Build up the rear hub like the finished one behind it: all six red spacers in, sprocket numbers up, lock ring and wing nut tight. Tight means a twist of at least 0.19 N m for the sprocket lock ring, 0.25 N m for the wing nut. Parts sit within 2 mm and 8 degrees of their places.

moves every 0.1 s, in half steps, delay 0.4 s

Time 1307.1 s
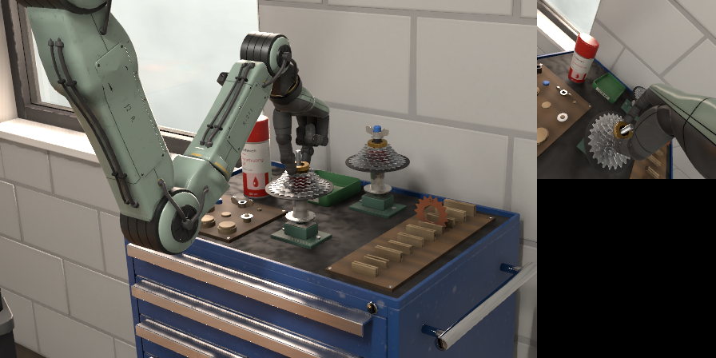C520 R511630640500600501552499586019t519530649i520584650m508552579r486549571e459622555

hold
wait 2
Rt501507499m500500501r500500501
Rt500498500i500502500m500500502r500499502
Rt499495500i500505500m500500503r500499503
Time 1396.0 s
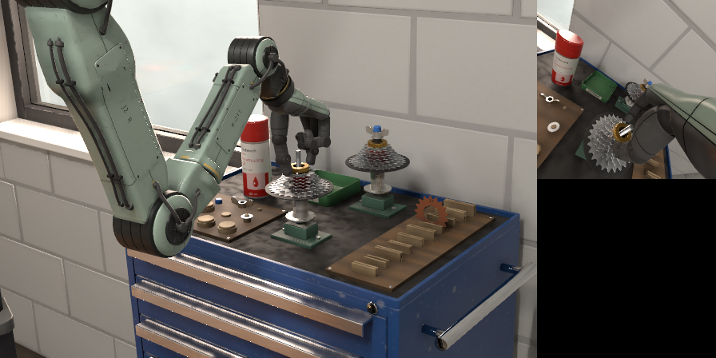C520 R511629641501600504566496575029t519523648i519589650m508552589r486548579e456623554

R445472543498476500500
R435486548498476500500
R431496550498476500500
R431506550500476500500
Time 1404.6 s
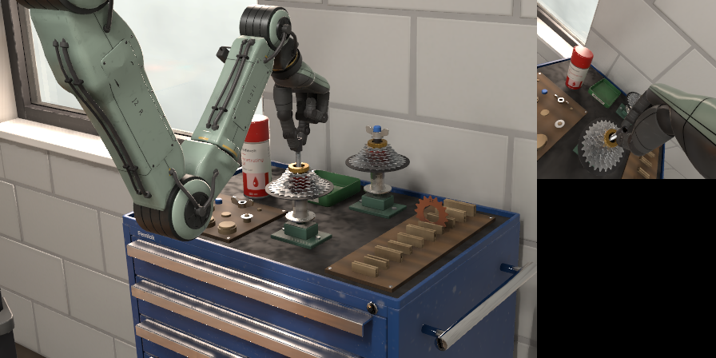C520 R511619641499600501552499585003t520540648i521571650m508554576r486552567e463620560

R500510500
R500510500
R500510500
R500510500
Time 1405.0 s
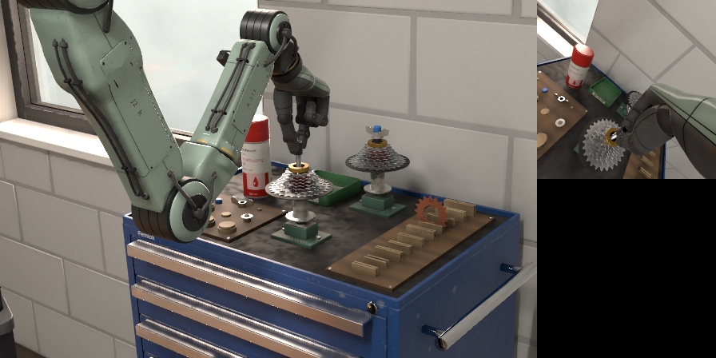C520 R511620640499600501552499585003t520540648i521571650m508554576r486552567e462620560

R500510500
R500510500
R500510500
R500510500
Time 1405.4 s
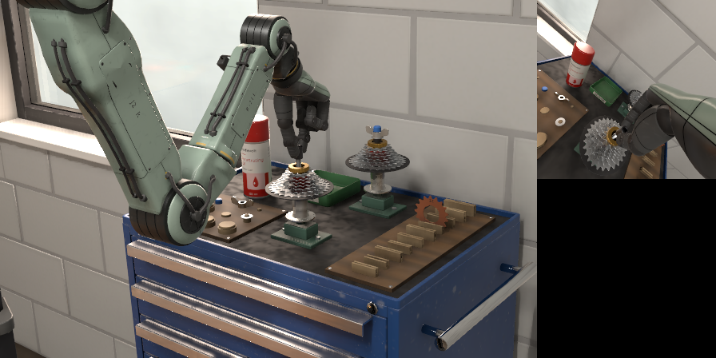C520 R511623641499600501552499585003t520540648i521571650m508554576r486552567e461621558

R500510498
R502508500
hold
R500500500
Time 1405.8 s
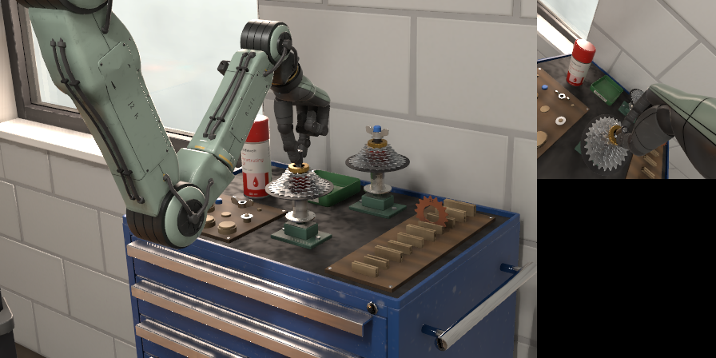C520 R511625641499600501552499585003t520540648i521571650m508554576r486552567e460621557

hold
hold
R500502498t501504499i501496499
Rt500501500i500500501
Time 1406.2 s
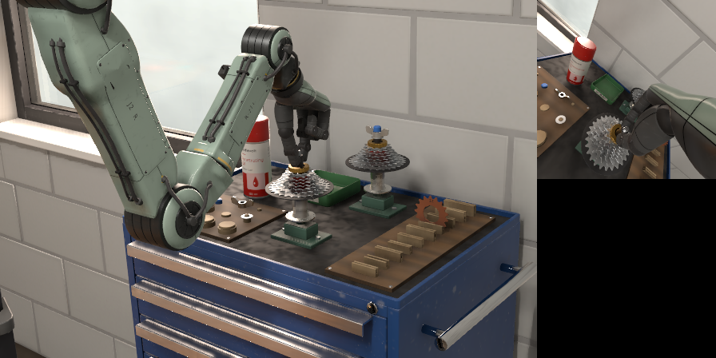C520 R511627641499600501552499585004t520540648i521570650m508554576r486552567e460622556

Rt500499500i500501500
hold
Rt500499500i500500499
Rt500499500i500501500
R500500500t500495500i499505500m500500501r500500501
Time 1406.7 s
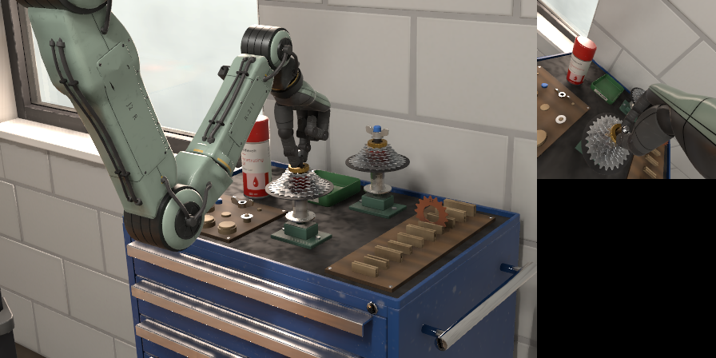C520 R511627640499600501552499585005t520539649i521572651m508554576r486552567e460622556

Rt500492500i499510500m500500502r500498505
Rt500490500i498511500m500499508r500497508
R500498500t500494500m500499505r500497508
R500484500m500499508r500499506
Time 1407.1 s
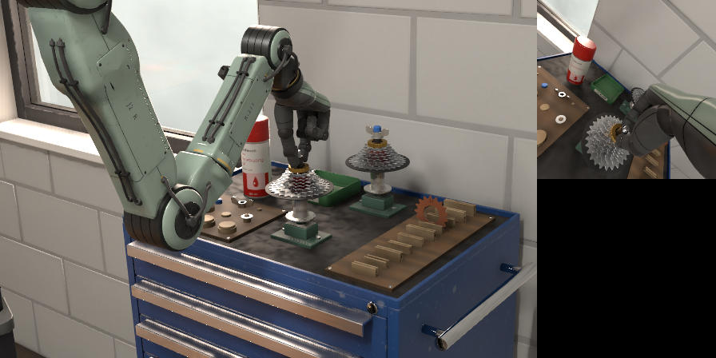C520 R511627640499600501552499585007t520537649i521573650m508554576r486552567e460622556

R496470500m499500506r500500504
R489454505500496500500m499500506
R480448514500490500500
R459464531498480500500m500500502
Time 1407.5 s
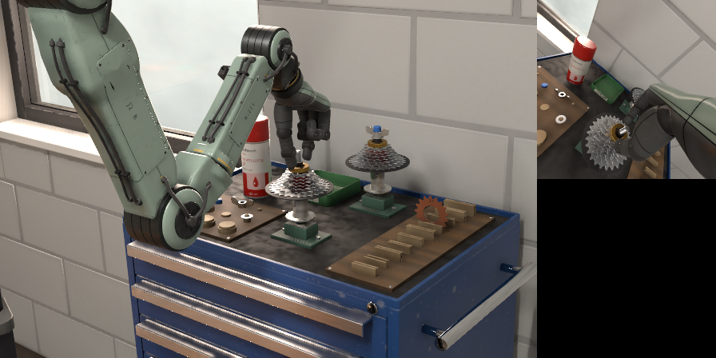C520 R511627640499600501552499585022t519528649i520584650m508553582r486548575e460622556

R441484543498472500500
R433498550500468500500
R433510548500468500500
R438530541500468500500
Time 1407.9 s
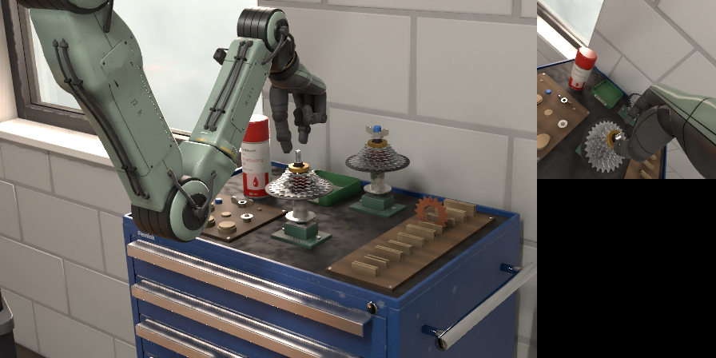C520 R508617643500600502548499588023t519527649i519585650m508552589r486548579e463619563

R446548535502470502500
R459566525502476502500
R470578518500482502500
R479584512502486502500
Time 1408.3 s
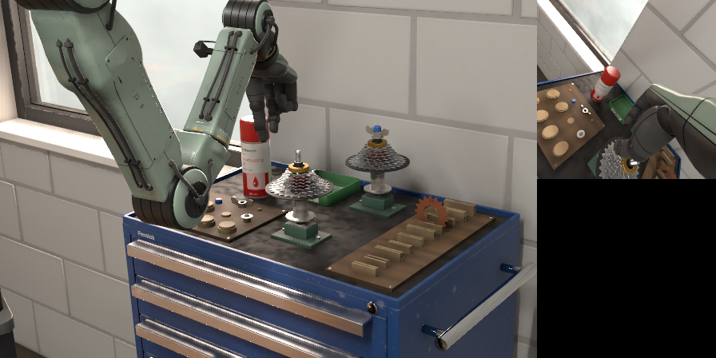C520 R495617652500600500528500596023t519527649i519585650m508552589r486548579e461618567

R487588508502488500500
R494590503502492500500
R500586500
R504578498
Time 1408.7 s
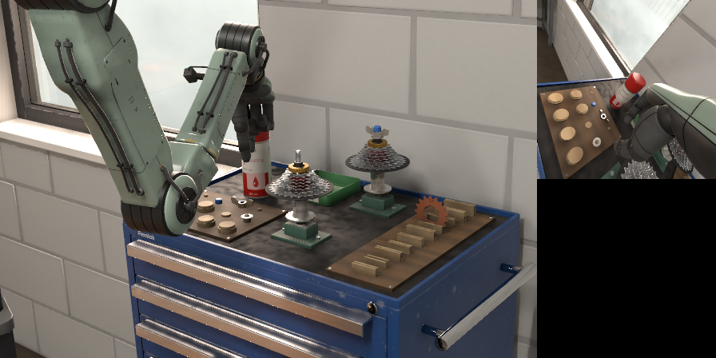C520 R485630659499600500509500600023t519527649i519585650m508552589r486548579e457620564

R504564498
R502548500
R500532500
R498516500
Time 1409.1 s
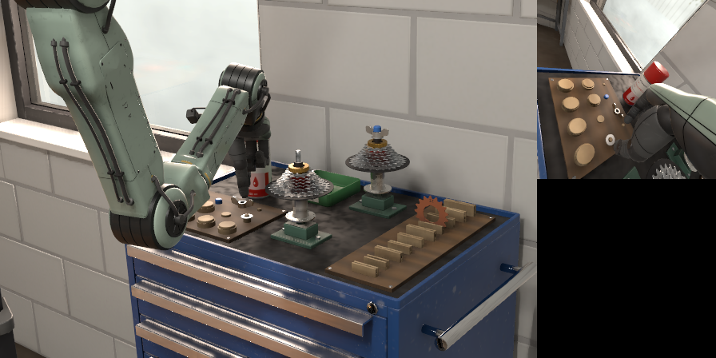C520 R483651660499600500502500600023t519527649i519585650m508552589r486548579e453623556

hold
hold
hold
R502502498t500501500i500497500
